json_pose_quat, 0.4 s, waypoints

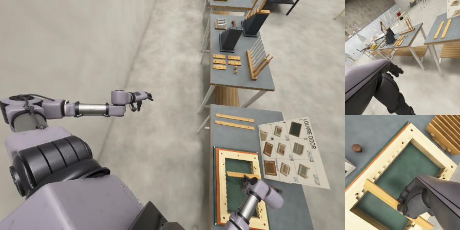R 471 -368 89, 56 42 -71, -58 -41 -70, 0, tips 14 40 124, 21 54 125, 5 54 125, -12 43 55, -28 40 51. L 361 438 260, 0 0 -100, -100 0 0, 96, tips 15 12 123, 26 -105 124, 5 -106 125, -16 -106 122, -40 -102 103. Base. Camera 204 40 954, 30 27 -92, 67 -74 0
{"right": {"position": [0.471, -0.368, 0.089], "rotation": [0.341, -0.822, 0.423, -0.168], "gripper": 0.000, "thumb": [0.014, 0.040, 0.124], "index": [0.021, 0.054, 0.125], "middle": [0.005, 0.054, 0.125], "ring": [-0.012, 0.043, 0.055], "little": [-0.028, 0.040, 0.051]}, "left": {"position": [0.361, 0.438, 0.260], "rotation": [0.001, -0.707, 0.707, 0.000], "gripper": 0.096, "thumb": [0.015, 0.012, 0.123], "index": [0.026, -0.105, 0.124], "middle": [0.005, -0.106, 0.125], "ring": [-0.016, -0.106, 0.122], "little": [-0.040, -0.102, 0.103]}, "base": [0.000, 0.000, 0.000]}

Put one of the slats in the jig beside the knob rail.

{"right": {"position": [0.488, -0.356, 0.073], "rotation": [0.353, -0.818, 0.422, -0.172], "thumb": [0.019, 0.068, 0.111], "index": [0.020, 0.036, 0.117], "middle": [0.005, 0.040, 0.117], "ring": [-0.012, 0.042, 0.056], "little": [-0.028, 0.041, 0.051]}, "left": {"position": [0.361, 0.437, 0.260], "rotation": [0.000, -0.707, 0.707, 0.000]}}
